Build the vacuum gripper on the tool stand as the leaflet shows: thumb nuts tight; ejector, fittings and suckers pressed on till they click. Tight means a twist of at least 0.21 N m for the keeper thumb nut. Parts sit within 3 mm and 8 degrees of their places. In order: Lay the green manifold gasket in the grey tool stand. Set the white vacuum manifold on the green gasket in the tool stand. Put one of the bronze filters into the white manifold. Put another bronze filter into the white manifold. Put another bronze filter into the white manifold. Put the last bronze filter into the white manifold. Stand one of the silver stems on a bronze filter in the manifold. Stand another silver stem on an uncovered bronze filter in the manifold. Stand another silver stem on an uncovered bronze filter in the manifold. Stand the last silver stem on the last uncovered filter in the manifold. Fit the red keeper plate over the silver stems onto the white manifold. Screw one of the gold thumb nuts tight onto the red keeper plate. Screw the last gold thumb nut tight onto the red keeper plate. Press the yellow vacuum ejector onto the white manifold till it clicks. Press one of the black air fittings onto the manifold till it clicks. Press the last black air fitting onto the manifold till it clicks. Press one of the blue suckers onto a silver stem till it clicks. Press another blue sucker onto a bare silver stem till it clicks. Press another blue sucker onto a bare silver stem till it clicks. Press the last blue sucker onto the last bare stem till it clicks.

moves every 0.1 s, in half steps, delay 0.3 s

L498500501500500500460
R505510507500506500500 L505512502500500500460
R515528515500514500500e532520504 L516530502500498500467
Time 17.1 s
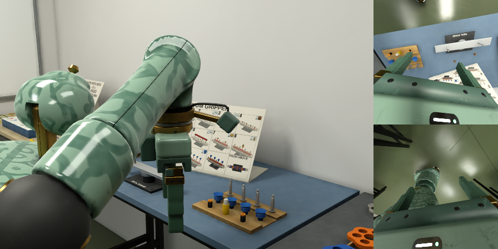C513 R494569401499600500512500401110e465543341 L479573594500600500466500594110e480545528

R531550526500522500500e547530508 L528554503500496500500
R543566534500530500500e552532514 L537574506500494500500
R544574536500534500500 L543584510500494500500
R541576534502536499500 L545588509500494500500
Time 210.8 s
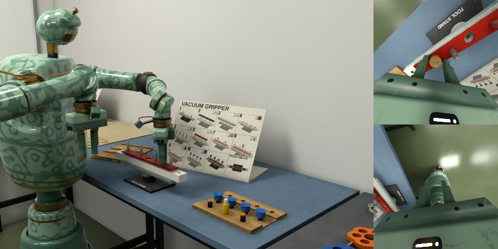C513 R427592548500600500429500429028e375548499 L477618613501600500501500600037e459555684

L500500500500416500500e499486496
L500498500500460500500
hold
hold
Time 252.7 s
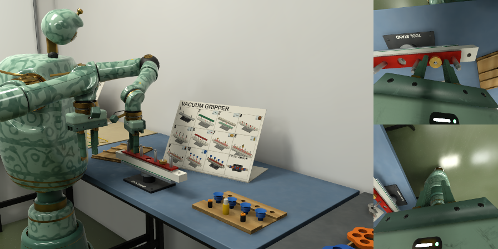C513 R427592548500600500429500429028e375548499 L447619647500600500452500588037e458540715

L499500502500500500463
hold
hold
hold
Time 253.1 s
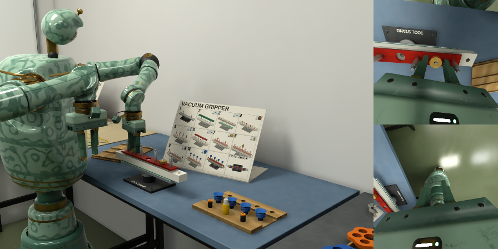C513 R427592548500600500429500429028e375548499 L447619647500600500444500583037e458539714

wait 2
L498498499500546500500e501518503
L497498501500590500500
L497498501500604500500
L497500501500604500500
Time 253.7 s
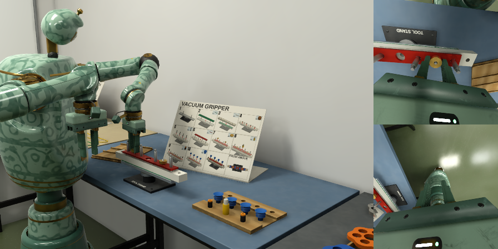C513 R427592548500600500429500429028e375548499 L447619647500600500449500586029e458539714

L498500499499604502500
L498500499499606502500e499534508
L498500499497604501500
L498500499497604501500
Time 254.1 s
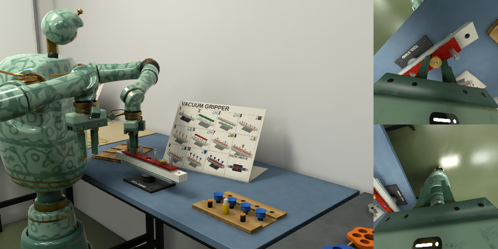C513 R427592548500600500429500429028e375548499 L447619647501600500525499597029e458545716

L498500499499606502500
L498500499499604502500e497534503
L498500499499604502500
L498500499497604501500
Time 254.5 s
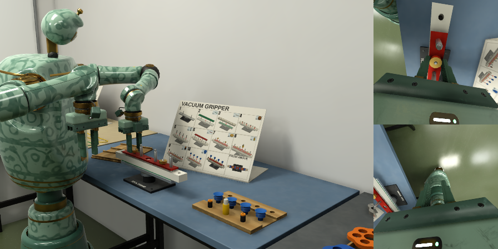C513 R427592548500600500429500429028e375548499 L447619647501600500587499549029e458551718

L496500499499604502500
L496500499499606502500
L496500499499606502500e495534503
L496500499499604502500
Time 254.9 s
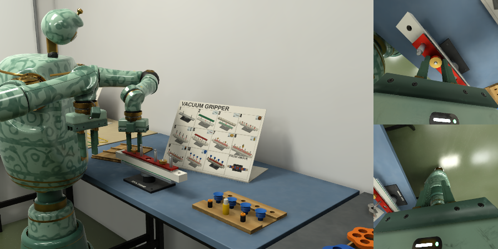C513 R427592548500600500429500429028e375548499 L447619647501600500596499472029e457557719

L496500499499604502500
L496500499499604502500
L496500499499604502500e492534499
L496500501501604503500
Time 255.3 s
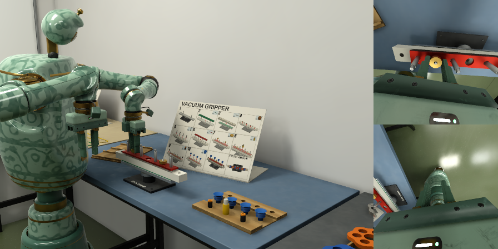C513 R427592548500600500429500429028e375548499 L447619647501600500546499411029e456564719

L496500501499606502500
L496500501499606502500e490534497
L496500501501604503500
L496502501499604502500
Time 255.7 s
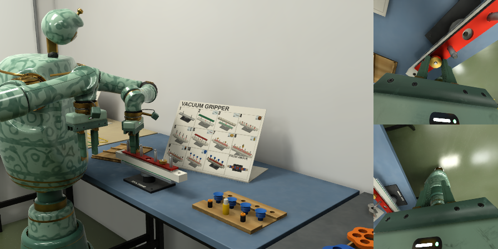C513 R427592548500600500429500429028e375548499 L447619646500600500469500405029e455570719

L496502501499604502500e487536496
L496502501499604502500
L496502501499604502500
L496502501499606502500e486536491
